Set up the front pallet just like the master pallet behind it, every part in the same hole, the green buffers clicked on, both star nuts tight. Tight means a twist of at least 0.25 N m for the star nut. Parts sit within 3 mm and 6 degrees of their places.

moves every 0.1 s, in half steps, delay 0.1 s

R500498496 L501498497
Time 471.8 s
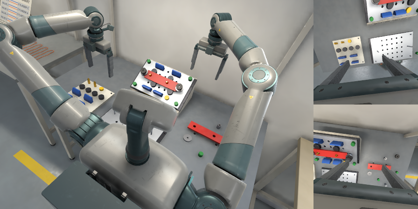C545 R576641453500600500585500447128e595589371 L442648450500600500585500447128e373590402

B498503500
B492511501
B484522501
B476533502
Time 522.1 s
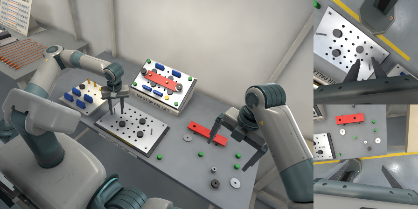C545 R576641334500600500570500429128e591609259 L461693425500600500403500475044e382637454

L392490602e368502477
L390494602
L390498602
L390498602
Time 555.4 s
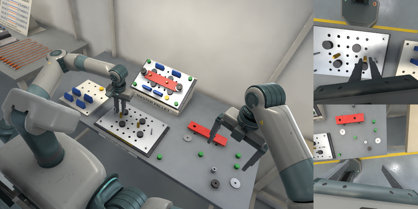C545 R576641334500600500570500429128e591609259 L468697428500600500404500528025e388640455

L431464593
L421478609500500500515
L417490615
L416494617
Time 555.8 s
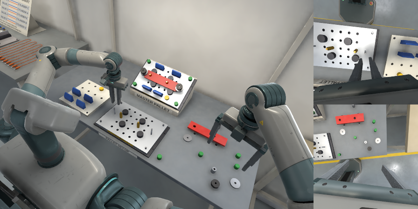C545 R576641334500600500570500429128e591609259 L458691443500600500404500528040e373639453

L414498618
L415500620
L417506619e436506482
L418514617
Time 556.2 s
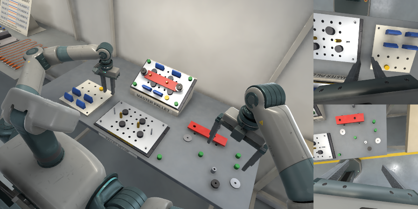C545 R576641334500600500570500429128e591609259 L445691462500600500404500528040e361641451

L421528609
L429540598
L446552576
L461558552
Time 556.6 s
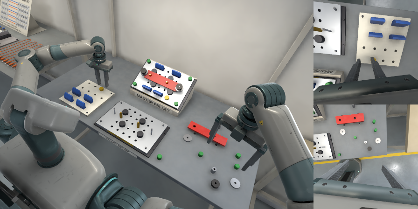C545 R576641334500600500570500429128e591609259 L434695478500600500404500528040e355642449

L479552527
L490540513502498499500
L497524503
hold
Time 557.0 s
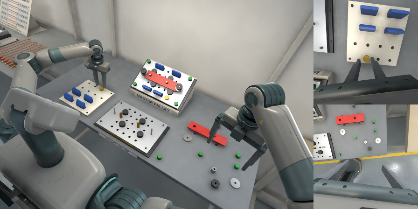C545 R576641334500600500570500429128e591609259 L429704485500600500404500528040e353647448

hold
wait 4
L501498497
hold
hold
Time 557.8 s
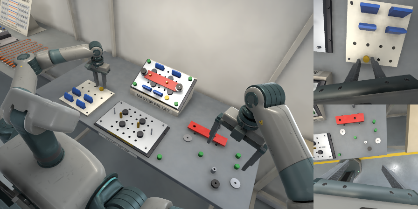C545 R576641334500600500570500429128e591609259 L429705485500600500404500527040e353647448

L497512499
L496526500
L494532501
L496528500
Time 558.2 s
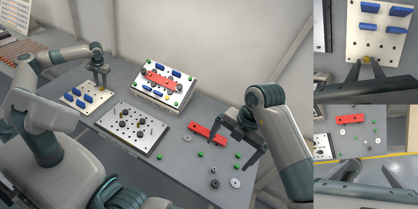C545 R576641334500600500570500429128e591609259 L429707485500600500404500527040e353648448

L497518499
hold
hold
L499498498500500500460
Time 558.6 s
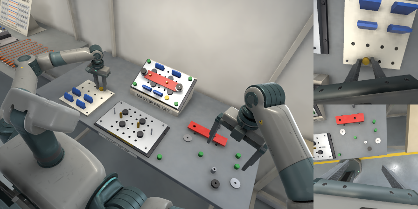C545 R576641334500600500570500429128e591609259 L429711485500600500404500527040e352650448

hold
hold
hold
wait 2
Re500498504 L499478498e505486502
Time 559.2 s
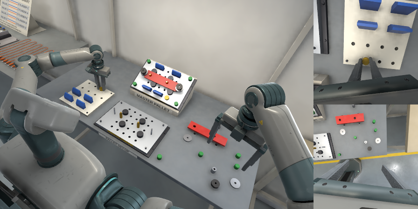C545 R576641334500600500570500429128e591609259 L429711485500600500404500527026e352649448

L503456497e506476504
L516428491
L536412482
L566414467
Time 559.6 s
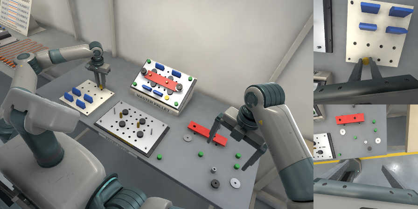C545 R576641334500600500570500429128e591609259 L430704485500600500404500527026e353646448

L590428452
L605450435
L609466420e590478522
L603480407e584482518
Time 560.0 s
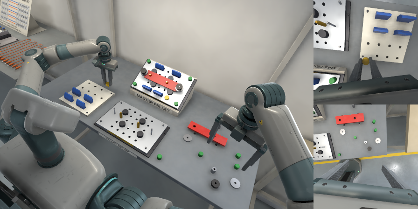C545 R576641334500600500570500429128e591609259 L444693477500600500404500527026e363642451

L597488397
L587494388
L578498383
L568500376
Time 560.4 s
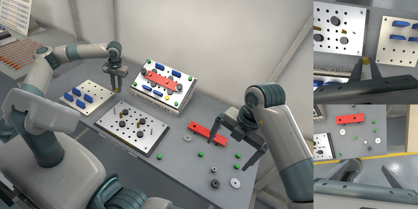C545 R576641334500600500570500429128e591609259 L462691458500600501404500527026e379639454

L562500373
L558498368e578492503
L556498369e585486500
L554498368
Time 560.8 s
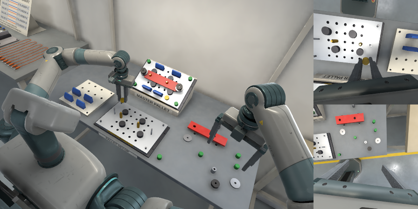C545 R576641334500600500570500429128e591609259 L471691440500600501404500527026e387639455

L554500368
L554500368
L554500369
L554504369
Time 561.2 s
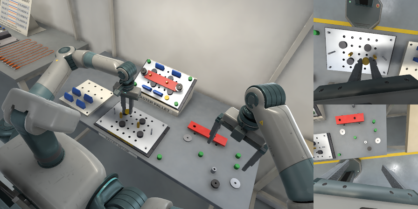C545 R576641334500600500570500429128e591609259 L482691416500600501404500527026e407636454

L553510370
L549522378e612502471
L544534389e604508468
L533546416
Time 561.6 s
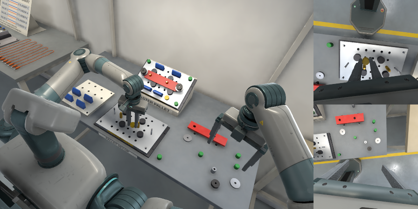C545 R576641334500600500570500429128e591609259 L490693398500600501404499527026e421635450

L522552440
L512548467
L504538483
L499524494
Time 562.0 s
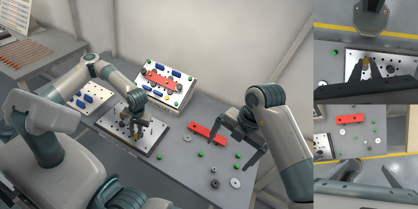C545 R576641334500600500570500429128e591609259 L494702388500600500404500527026e433640447

hold
hold
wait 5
L496498502
hold
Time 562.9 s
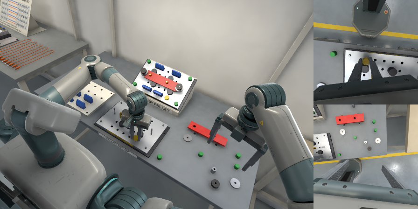C545 R576641334500600500570500429128e591609259 L494704388500600500404500527026e433641447

hold
L497498499
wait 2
L497500499
L497502499
L496506500
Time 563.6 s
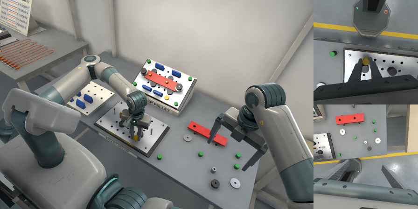C545 R576641334500600500570500429128e591609259 L494704388500600500404500527026e433641447

L496508500
L497510499
L497512499
L497512499
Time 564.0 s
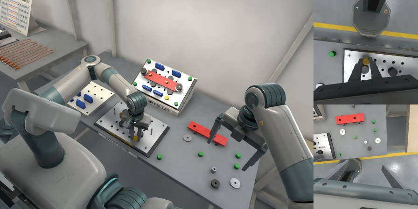C545 R576641334500600500570500429128e591609259 L494705388500600500404500527026e432642447

L497512499
L497512499
L497512499
L497510499
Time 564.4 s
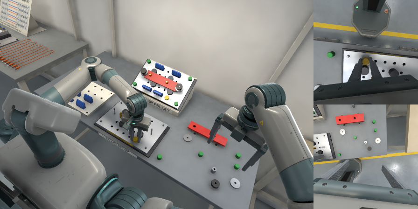C545 R576641334500600500570500429128e591609259 L494708388500600500404500527026e432644447

hold
hold
hold
L497502499500500500510
L497500499
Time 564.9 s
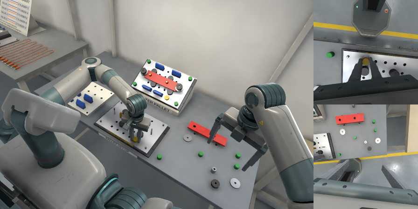C545 R576641334500600500570500429128e591609259 L493709388500600500404500527036e432644447

hold
hold
hold
hold
L497478499
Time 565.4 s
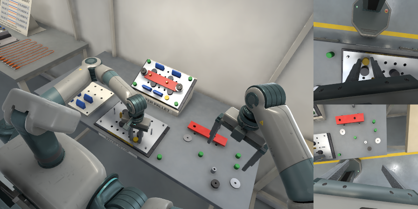C545 R576641334500600500570500429128e591609259 L493709388500600500404500527036e433644447

L494458502500496500500
L480432515500486500500
L462418532500470500500
L434424555500448500500
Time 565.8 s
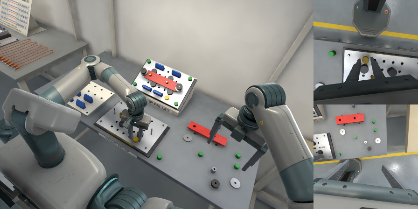C545 R576641334500600500570500429128e591609259 L493704389500600500403500525036e432641447

L414438572500428500534
L401460582500414500500
L399476583500406500500e364476522
L404488581501402502500
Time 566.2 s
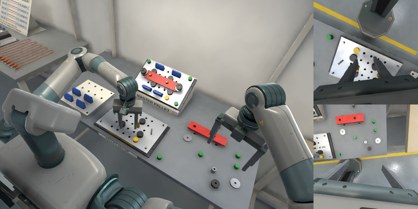C545 R576641334500600500570500429128e591609259 L481693399500600500400500490070e415634452

L409494577501400502500
L414498572501400502500
L415498570500400500500
L417498569500400500500
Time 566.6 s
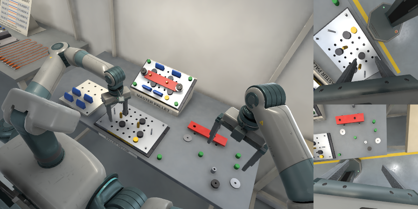C545 R576641334500600500570500429128e591609259 L465691414500600500425500434070e388632454

L418498568500400500500
L418498568501400502500e391496484
L418498568501400502500
L418498568501400502500
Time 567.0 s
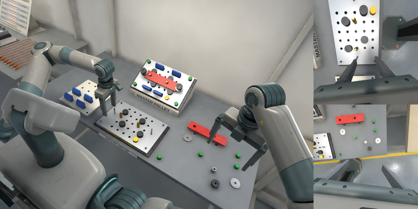C545 R576641334500600500570500429128e591609259 L454691424500600500466500406070e374632453

L417498569500400500500
L414500572500400500500
L411500576500400500500
L407502577501404502500
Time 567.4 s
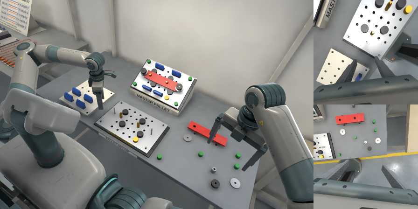C545 R576641334500600500570500429128e591609259 L439691437500600500529499404070e353633447

L407504577501408502500e413510461
L412508573503420501500e422508462
L420512567503432501500
L433518556503448501500
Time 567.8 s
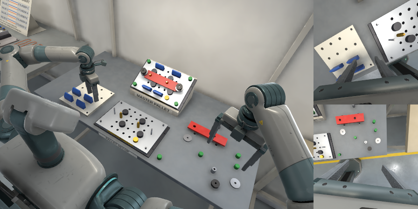C545 R576641334500600500570500429128e591609259 L424692449500600500572500430070e339635441

L446526545501462502500
L463528529500476500500
L479528516
L490518507502494499500
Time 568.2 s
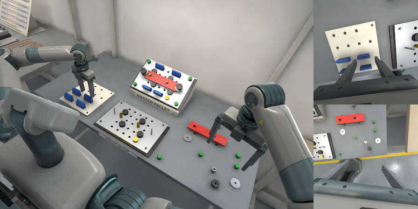C545 R576641334500600500570500429128e591609259 L416697457500600499585500447070e333638438

hold
hold
L499500498
hold
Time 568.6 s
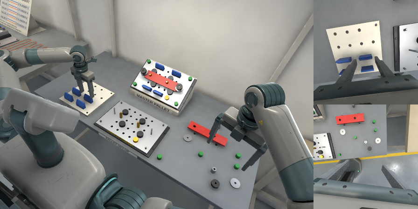C545 R576641334500600500570500429128e591609259 L415698457500600500586500449070e333638437

hold
hold
hold
L501498497
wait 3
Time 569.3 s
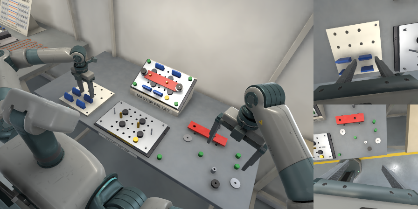C545 R576641334500600500570500429128e591609259 L415699457500600500586500449070e333638437

hold
L498514496
L497530497
L497542499
L497544499
